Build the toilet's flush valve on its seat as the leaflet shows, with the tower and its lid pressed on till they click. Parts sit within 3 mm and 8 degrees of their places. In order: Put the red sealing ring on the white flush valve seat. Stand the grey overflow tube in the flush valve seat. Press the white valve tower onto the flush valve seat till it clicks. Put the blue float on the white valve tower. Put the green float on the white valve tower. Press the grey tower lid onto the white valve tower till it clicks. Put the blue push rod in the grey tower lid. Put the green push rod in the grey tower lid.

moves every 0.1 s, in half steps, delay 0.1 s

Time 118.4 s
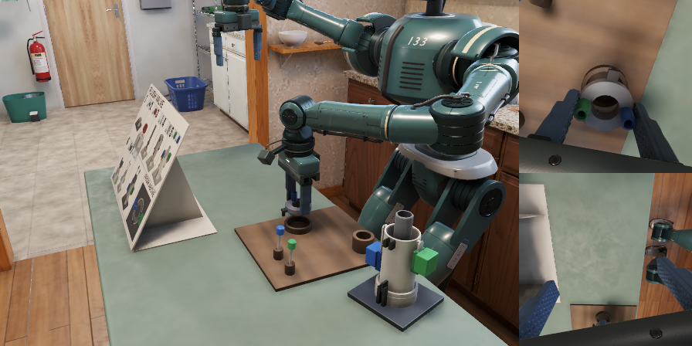C525 R484559562500600500580500559110e514527627 L519624474500600501462499593058e582565435

L506484492
L513466477500498500500
L527448453500494500500
L544442433500490500500
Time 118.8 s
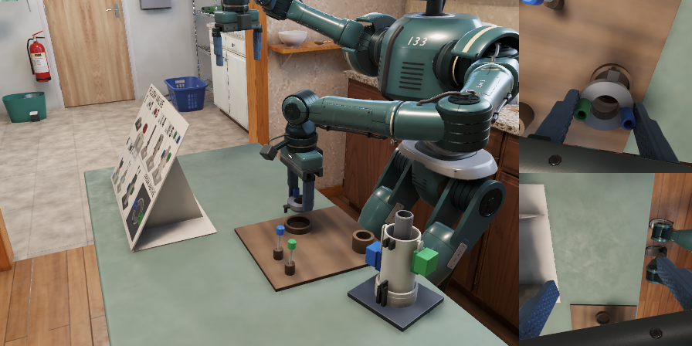C525 R484559562500600500580500559110e514527627 L520619471500600501461499592058e584563433

L556436415500488500500
L563438405500486500500
L564440401499486497500
L564442401499484497500
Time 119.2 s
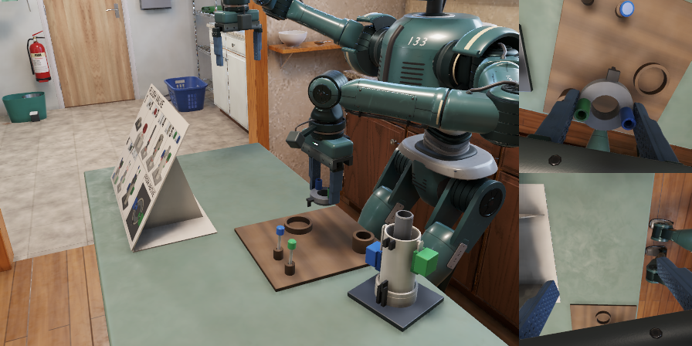C525 R484559562500600500580500559110e514527627 L532606454499600501453498588058e599558425

L564440401501482498500e586476481
L562442402500482500500e581474488
L564442401498484499500
L564448403498486499500
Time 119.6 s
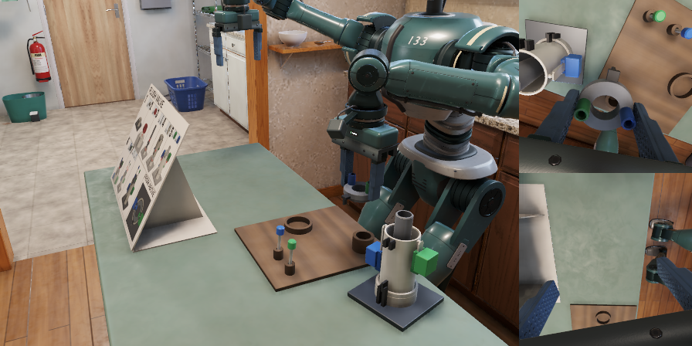C525 R484559562500600500581500559110e514526627 L546594433499600502442498582058e617553421

L557460413500488500500
L548478426501490498500
L531500448
L516516473498496499500
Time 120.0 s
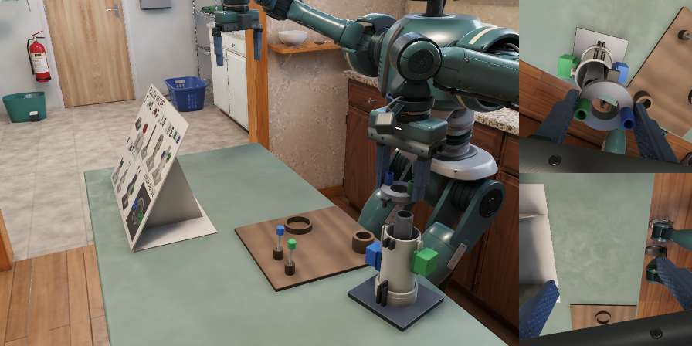C525 R484559562500600500580500559110e514527627 L557587416499600502436498577058e628552420

L507516490
hold
hold
hold
L497508501500502500500
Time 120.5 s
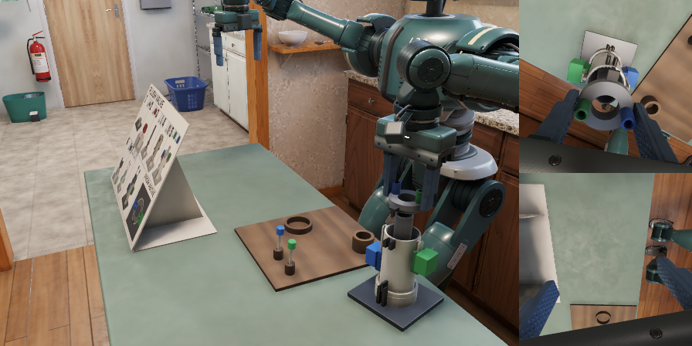C525 R484559562500600500581500559110e514527627 L559589414500600502435499576058e631553421

L497516501500504500500
L499522502500504500500
L500518500
L500512500
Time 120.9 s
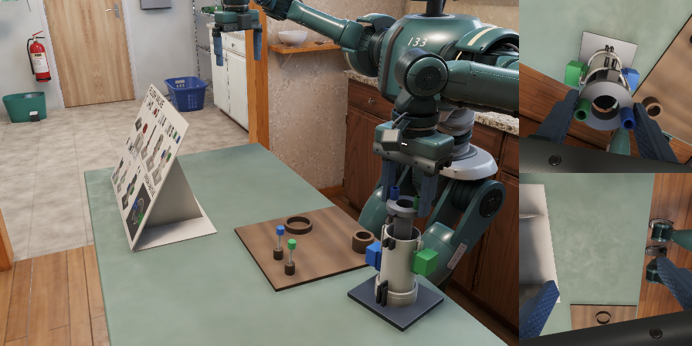C525 R484559562500600500581500559110e514527627 L558593414500600502437499578058e631553421

L500504500
hold
hold
L500514500
L500530500
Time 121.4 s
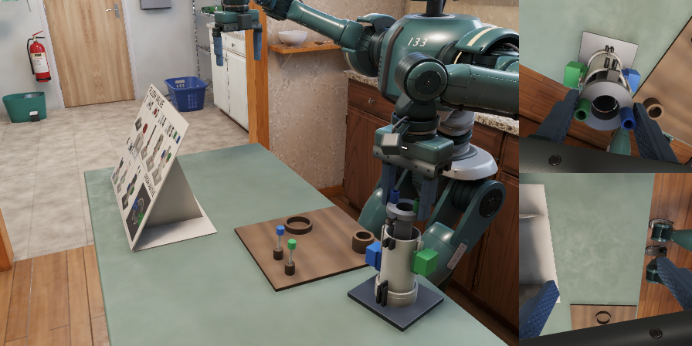C525 R484559562500600500581500559110e514527627 L558594414500600501437499578058e631554421

L500536500
L500532500
L500528500
L500524500
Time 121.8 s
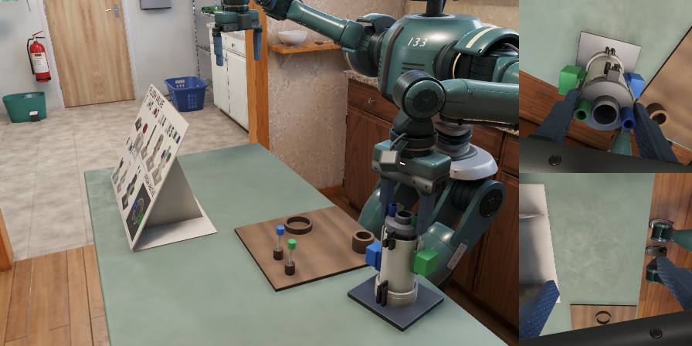C525 R484559562500600500580500559110e514527627 L558601414500600501437499577058e632555421

L500522500
L499520502
hold
L500520500
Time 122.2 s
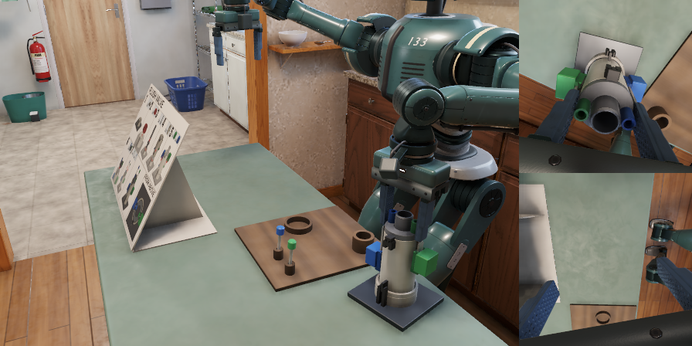C525 R485559562500600499580500559110e514527627 L558603414499600501437499577059e632556421

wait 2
L500508500
L500500500
L499498502
hold
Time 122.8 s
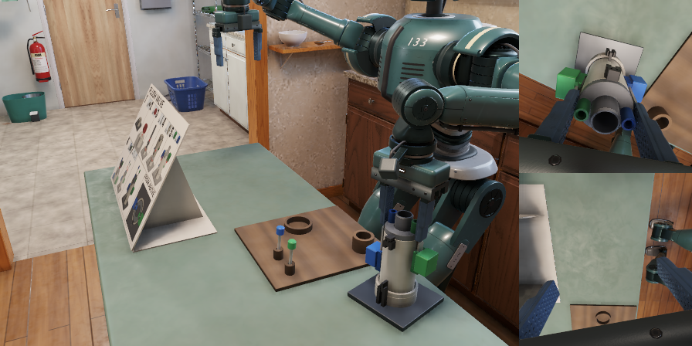C525 R484559562500600500581500559110e514527627 L558603414500600501437499577058e632556421

hold
hold
L500498500502500501515
L500498500502500501514
L500498500
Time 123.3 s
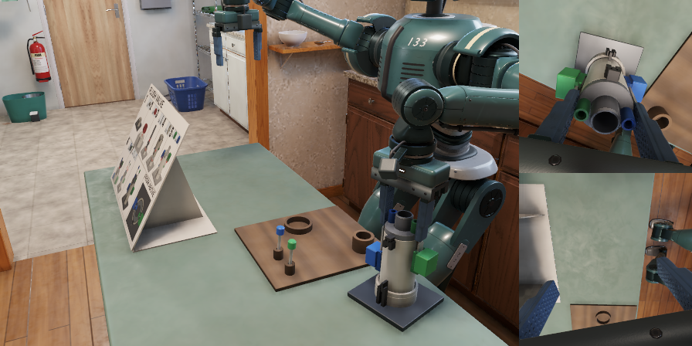C525 R484559562500600500581500559110e514527627 L558603414499600501437499577060e632556421

hold
L500496500
L500478500
L499460502500500500460
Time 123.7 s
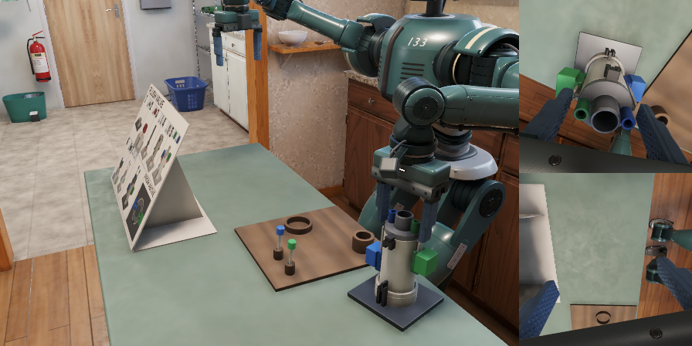C525 R484559562500600500580500559110e514527627 L558603414499600501437498577072e632556421

L496450502500500500460
L488452506500500500466
L466464521500502500500
L442488535498502499500e447488500
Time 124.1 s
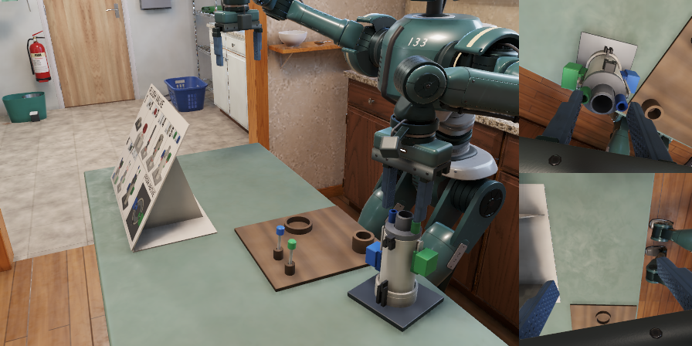C525 R484559562500600500580500559110e514527627 L557593415499600502437498577046e630554420

L417512550498502499500
L402526559
L393536564500502500500
L393538564
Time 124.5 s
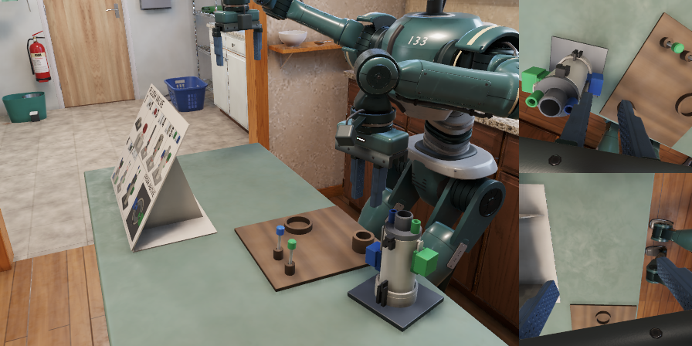C525 R484559562500600500580500559110e514526627 L542594424500600501438499578030e615553421

L393542564500504500500
L394544563
L403550560499502502500
L420554549
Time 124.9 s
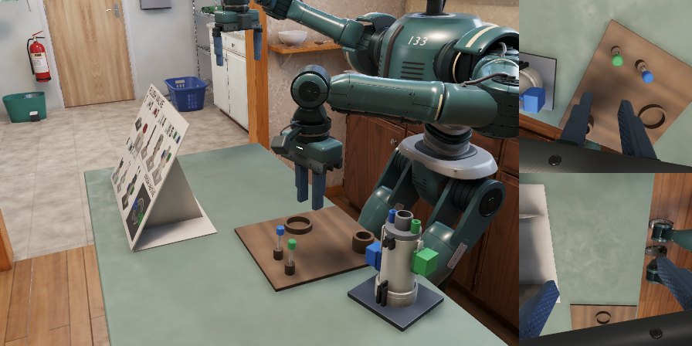C525 R484559562500600500581500559110e514526627 L519602437501600501439500580030e592555428

L447552531
L473542515
L491524503
L497508501
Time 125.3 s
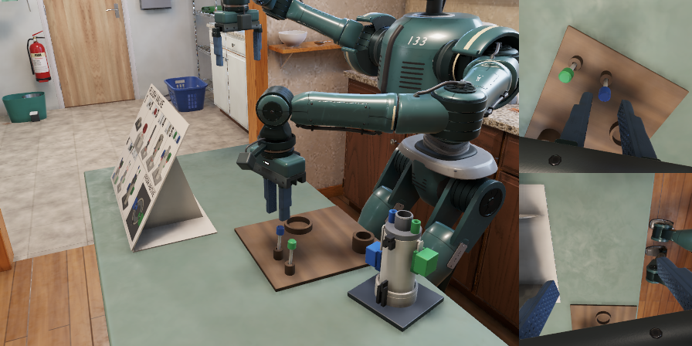C525 R484559562500600500580500559110e514526627 L507612444500600500440500580030e581560435

hold
hold
L504518501
L509534501
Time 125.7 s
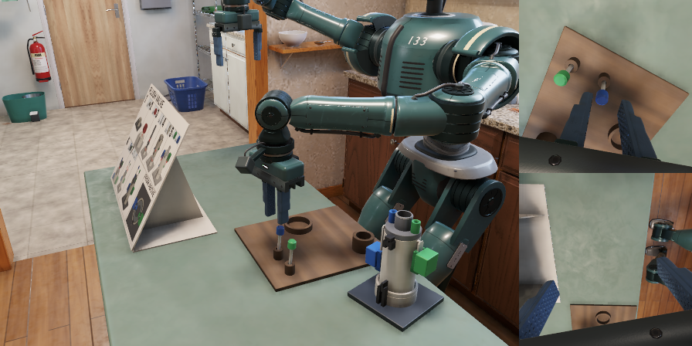C525 R484559562500600500580500559110e514526627 L506614445499600500440500580030e580560435

L509542501
L506536502
L502524501
hold
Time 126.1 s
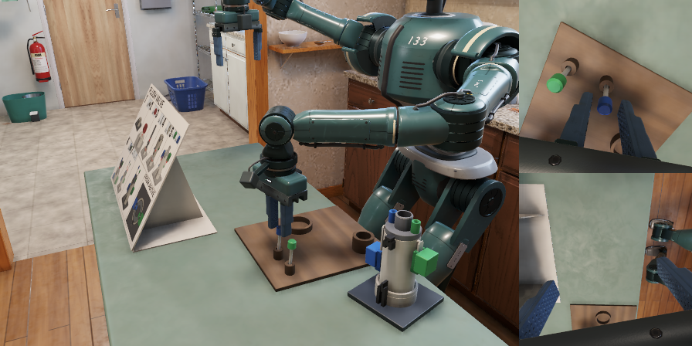C525 R484559562500600500580500559110e514526627 L508622445500600500440500580030e582563434

hold
L499498502500502500470
hold
L500500500
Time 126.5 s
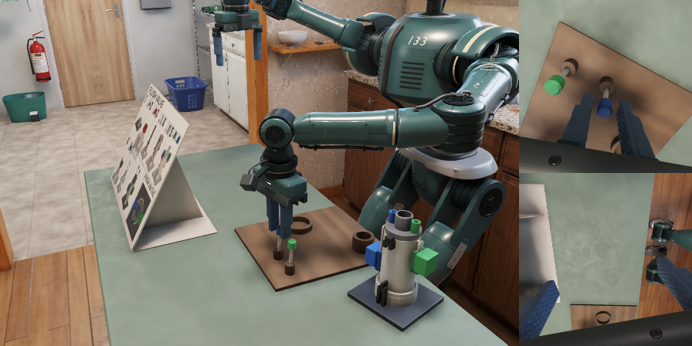C525 R484559562500600500580500559110e514526627 L508622445500600500440500580023e582564435

hold
hold
hold
L500498500
L500480500
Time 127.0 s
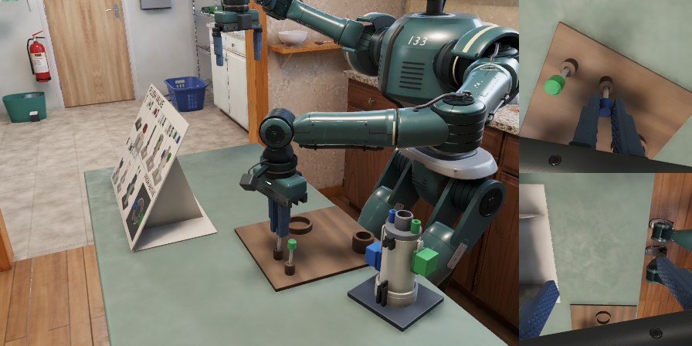C525 R484559562500600500581500559110e514526627 L508622445499600500440500580015e582564435

L500462500
L500454500
L500458500
L500474500
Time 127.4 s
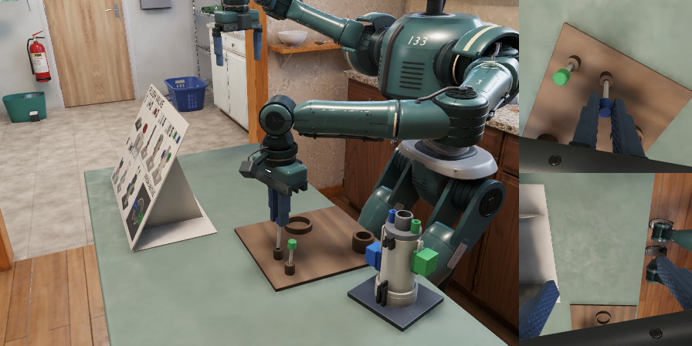C525 R484559562500600500581500559110e514526627 L508615445499600500440500580015e582561434

hold
L500500500
hold
L501498498
L508484496
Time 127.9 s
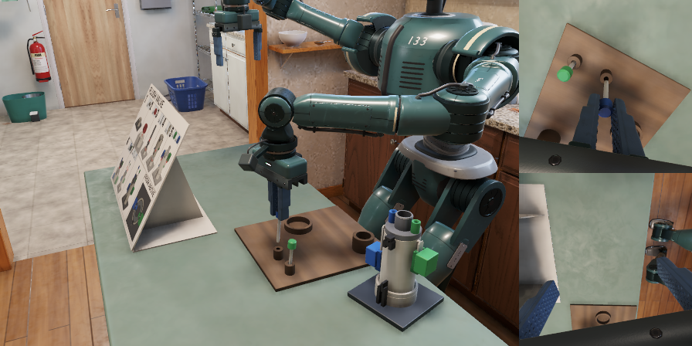C525 R484559562500600500580500559110e514526627 L508612445500600500440500580015e582560434

L517468490499500497500
L537450477
Re500500500 L557442466502502497500e550470469
L577436456502504497500
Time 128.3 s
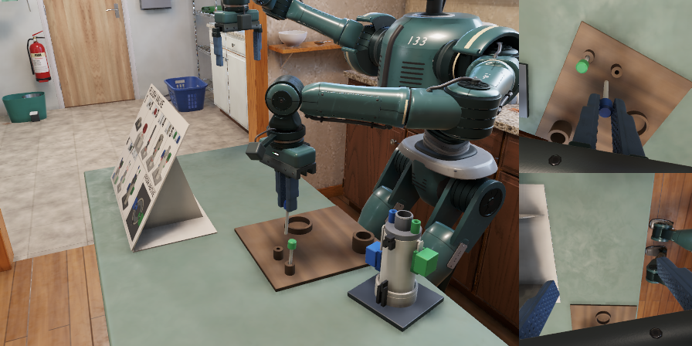C525 R484559562500600500580500559110e514526627 L513605442501600500440501580015e585557432

L587436451503504495500
L592438447503504495500
L592438447505504493500
L593438445
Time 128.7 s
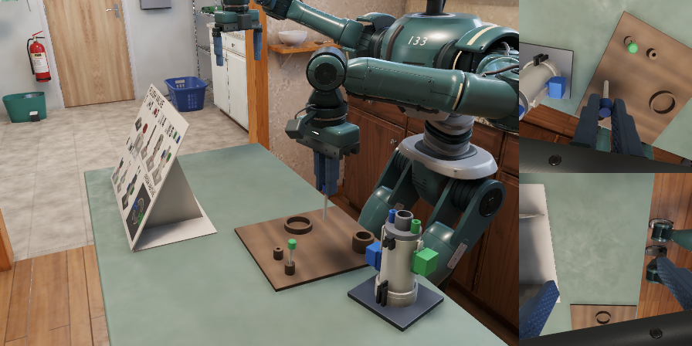C525 R484559562500600500580500559110e514526627 L531592432503600502443500582015e600552425

L590442447503502495500
L582450452502504494500
L570462461502504494500
L548482472
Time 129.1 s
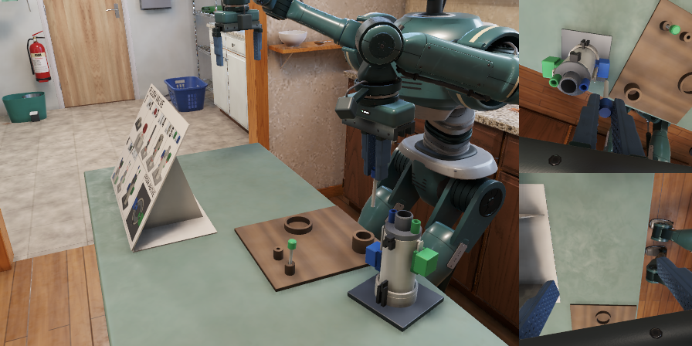C525 R484559562500600500581500559110e514526627 L549581422506600504445500583015e615549421

L530498482501500498500
L514504490501500498500
hold
L500500500
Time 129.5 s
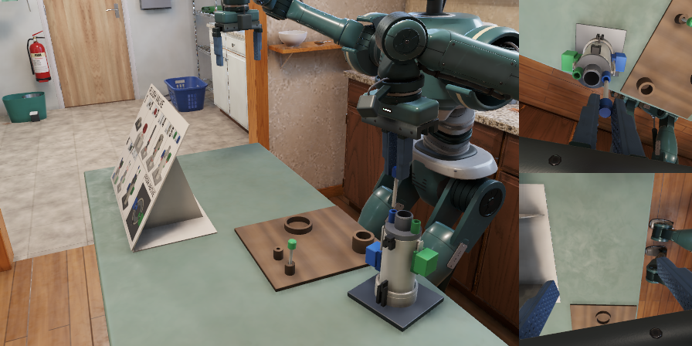C525 R484559562500600500581500559110e514526627 L555580418507600505445500584015e621549421

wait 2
L500508500
L502516501
L503520499
L501520498
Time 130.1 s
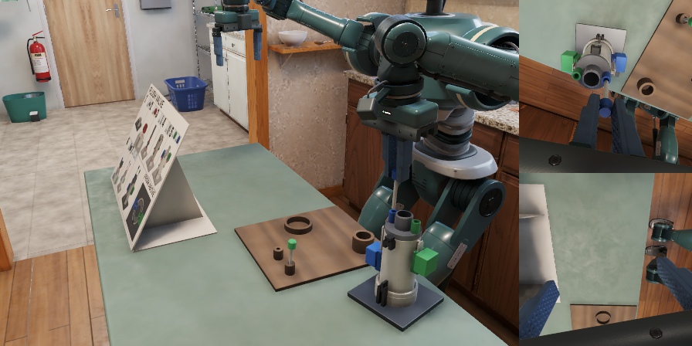C525 R484559562500600500580500559110e514526627 L555581419508600505445500584015e621550421

L500520500
L500518500
L500518500
L500518500
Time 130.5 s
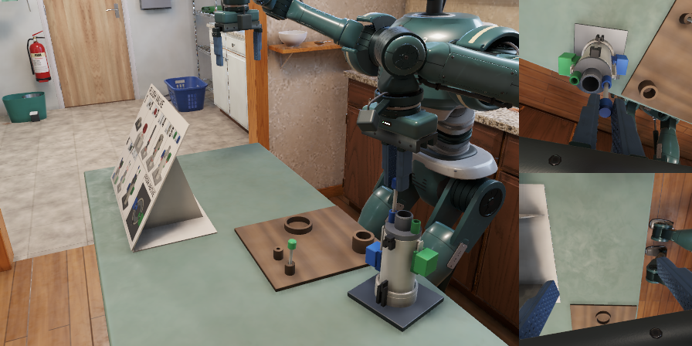C525 R484559562500600500580500559110e514526627 L555585418507600505445500584015e623551420

L500512500
hold
hold
L500506500500500500515
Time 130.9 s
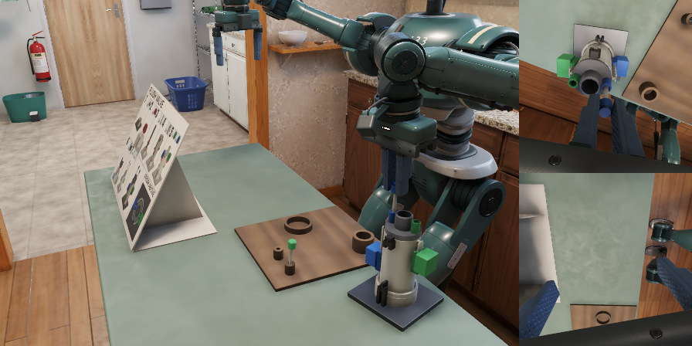C525 R484559562500600500580500559110e514526627 L555587418507600505445500584015e623552420

L500506500500500500513
hold
hold
L500496500
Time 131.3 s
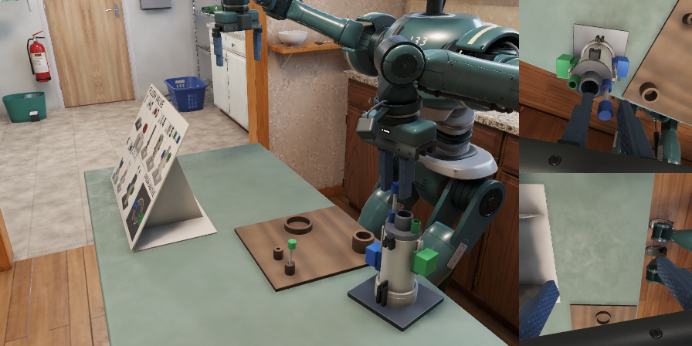C525 R484559562500600500581500559110e514526627 L555588418508600505445500584028e623552420

L500478500
L497458501
L487452505
L472464510500502500505
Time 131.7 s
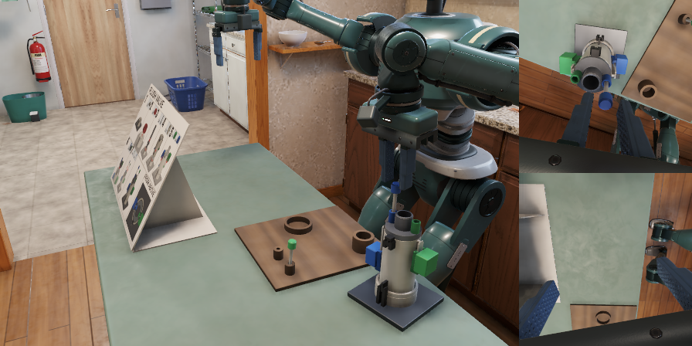C525 R484559562500600500581500559110e514526627 L555582419507600505445500584028e622551421

L448494515499504502500
L428528523498504503500e448496508
L412562529497506505497
L404578531497506508500
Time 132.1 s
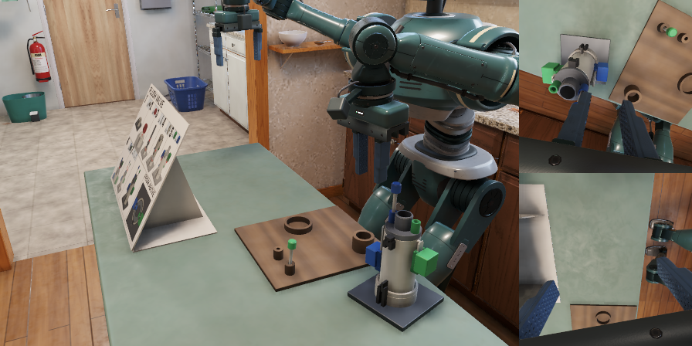C525 R484559562500600500581500559110e514527627 L543583422506600504447500585032e613549422

L398588532498506506500
L401592531498506506500
L409588530497506505500
L420582525495504507500
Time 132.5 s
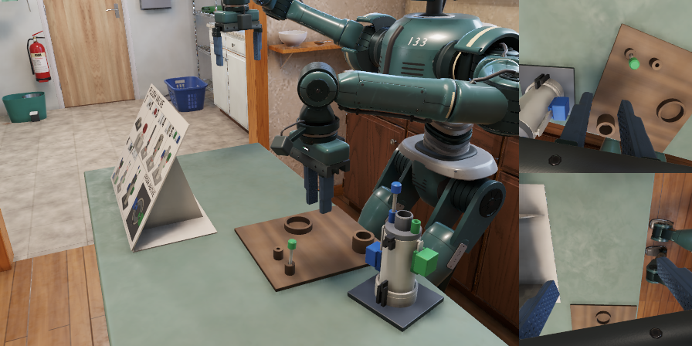C525 R484559562500600500580500559110e514527627 L522601428503600502451500587030e597554426

L443566519
L466550511499502504500
L485528504
hold
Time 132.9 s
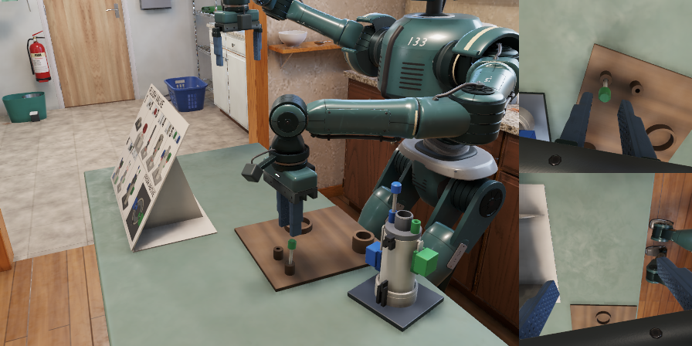C525 R484559562500600500580500559110e514527627 L512613432500600500453500588030e587559431

hold
hold
L503516499
L506534502
L509542501
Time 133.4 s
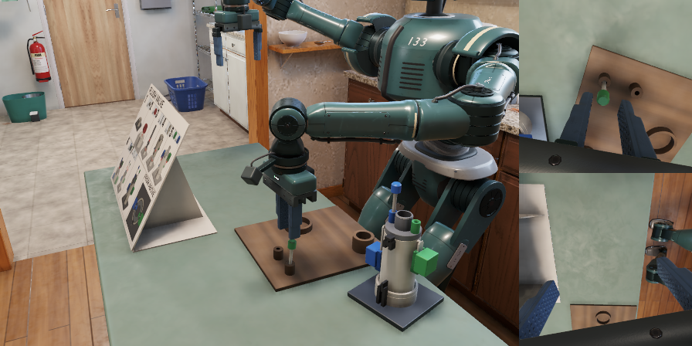C525 R484559562500600500580500559110e514527627 L512615432499600500453500588030e587560431

L506538502
L502522501
L500510500
hold
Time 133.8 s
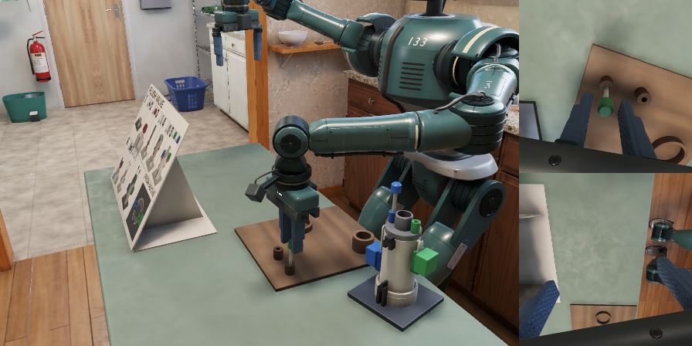C525 R484559562500600500581500559110e514527627 L513622432500600500453500588030e588563431

L500500500500500500470
hold
hold
hold
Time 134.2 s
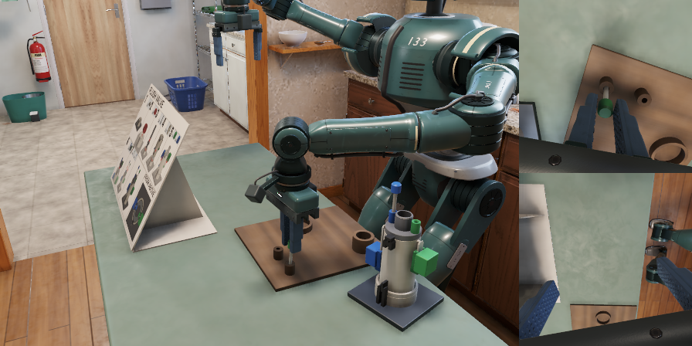C525 R484559562500600500581500559110e514527627 L513622432500600500453500588016e588563431

hold
hold
L500496500
L500480500
L500462500
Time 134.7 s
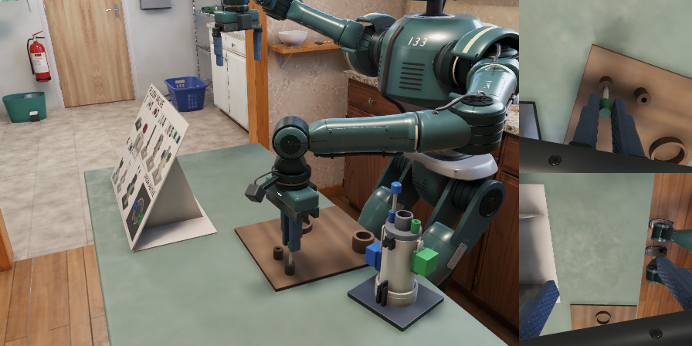C525 R484559562500600500581500559110e514527627 L513621432500600500453500588015e588563431

L500456500
L500458500
L500474500
hold
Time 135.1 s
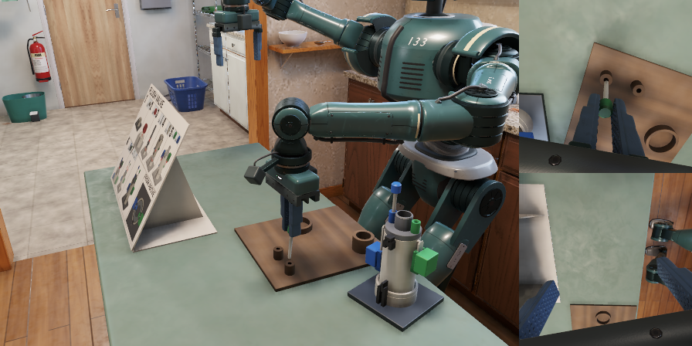C525 R484559562500600500580500559110e514527627 L513613432499600500453500588015e588560430

hold
hold
L510488482
L521474463
L537454438501498498500
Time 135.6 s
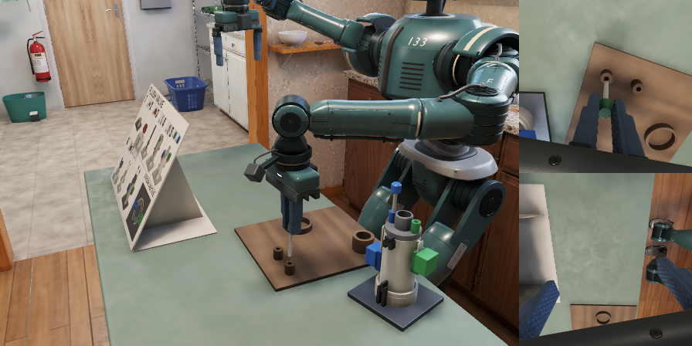C525 R484559562500600500581500559110e514527627 L513612431500600500453500588015e588559430

L552442424501496496500
L567430417501496496500
L578424422502494494500
L589418437503494495500
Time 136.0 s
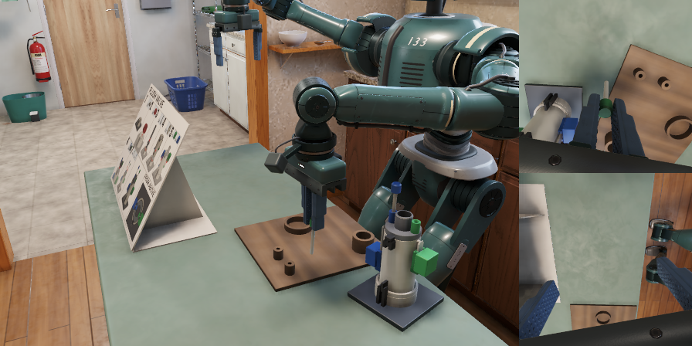C525 R484559562500600500580500559110e514527627 L524601417501600501451500587015e597555426

L600418457505494493500
L607422482503494492500
L608428499502494494500
L598446509501496496500e579484491
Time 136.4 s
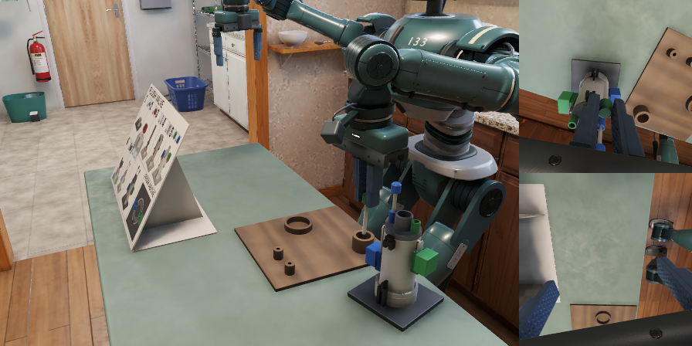C525 R484559562500600500581500559110e514527627 L544584407505600504448499585015e611550422

L580470511502498497500
L552500509502498497500
L525522505
L509522504
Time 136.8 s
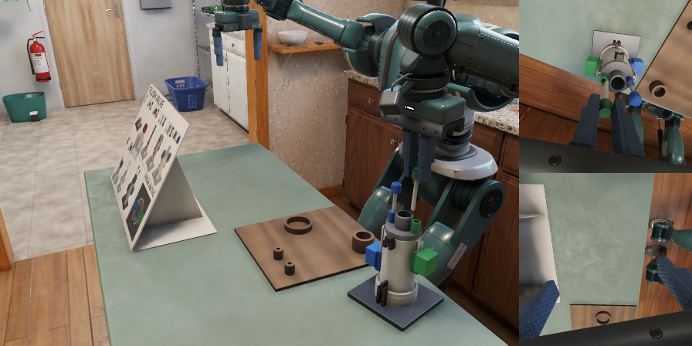C525 R485559562500600500581500559110e514527627 L561577409506600505446500584015e626548421

hold
L500500500
hold
hold
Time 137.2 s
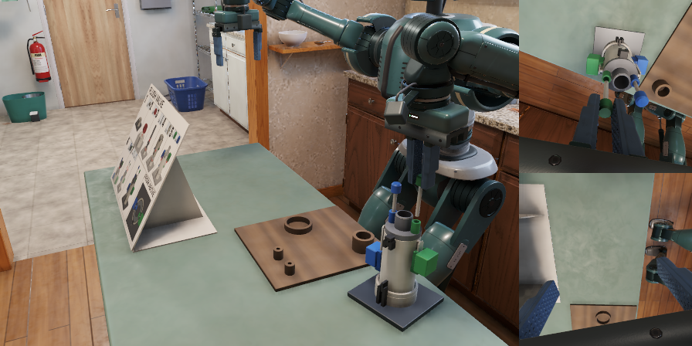C525 R484559562500600500581500559110e514527627 L562580410507600505445500584015e627549421

L500508500
L502516501
L502520501
L500520500
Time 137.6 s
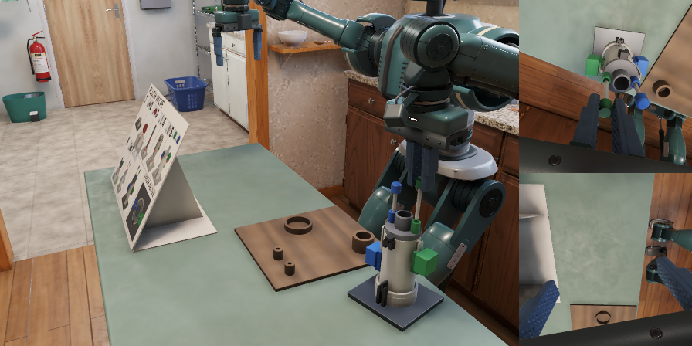C525 R484559562500600500580500559110e514527627 L562581410507600505445500584015e628550421

L498520499
L500520500
L500518500
L500516500
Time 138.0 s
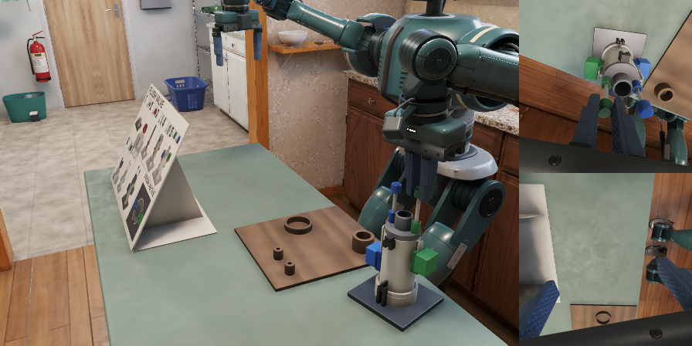C525 R484559562500600500580500559110e514527627 L562585410507600505445500584015e628551420

L500510500
hold
hold
L501506498500500500514
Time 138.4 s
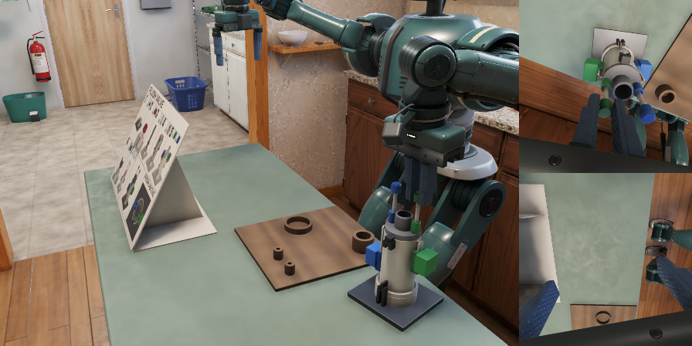C525 R484559562500600500580500559110e514527627 L562587410507600505445500584015e629551420

hold
hold
hold
L499486502
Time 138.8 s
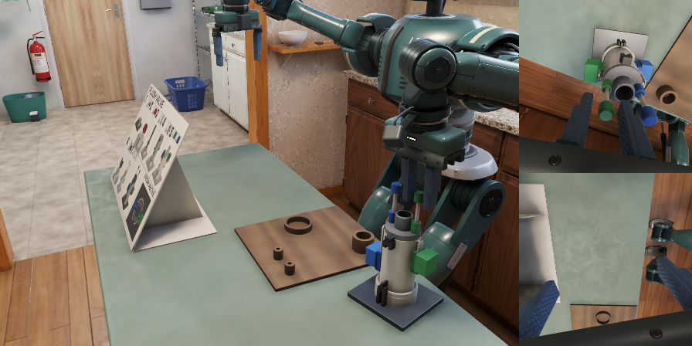C525 R484559562500600500581500559110e514527627 L562588410507600505445500584029e629552420

L498464499
L492438502500500500537
L482420505e469464503
L474418506e464444507
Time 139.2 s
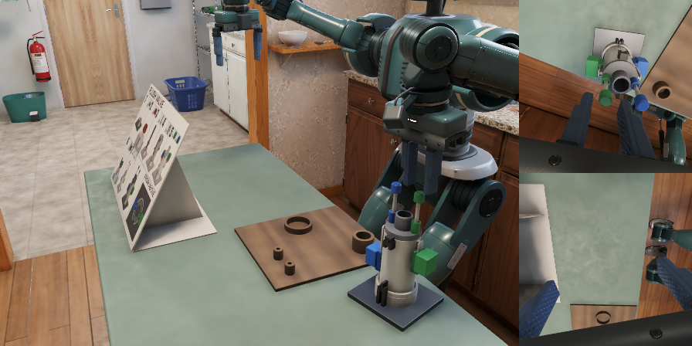C525 R484559562500600500580500559110e514527627 L561579410507600505445500584033e627550421

L471434507e467446509
L477458506e473464508
L486482503e485482504
hold
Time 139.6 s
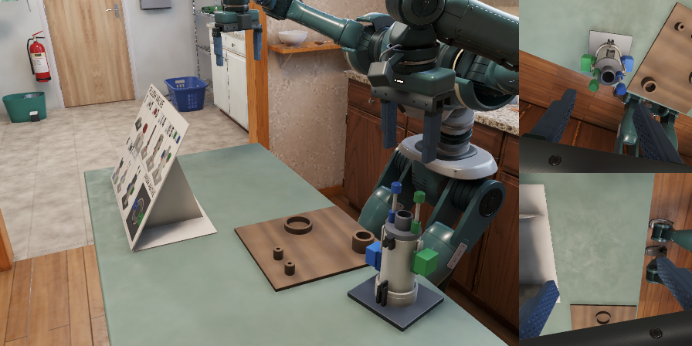C525 R484559562500600500581500559110e514526627 L556567411507600505445500584066e620540422

hold
hold
hold
hold
